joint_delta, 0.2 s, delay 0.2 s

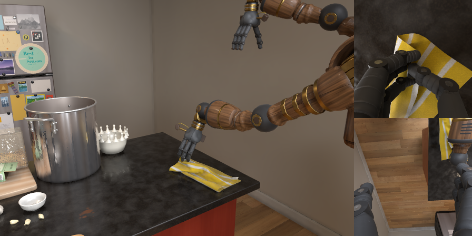R joints 111 -21 6 8 -116 -67, 667 14 1461, 0 0 -100, 0 100 0, 126, tips 0 -75 145, 23 74 147, 0 74 147, -23 74 147. L joints 53 -1 34 -25 -82 131, 737 322 970, 10 41 -91, 63 -73 -27, 0, tips 0 1 140, 23 2 142, 0 -14 148, -23 2 142. Torso joints 908. Camera -248 1031 1514, 79 -54 -28, -56 -83 0

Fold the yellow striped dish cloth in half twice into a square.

R503501494501503499500 L493497511497505510500t500491495i500500500m500517493r500500500
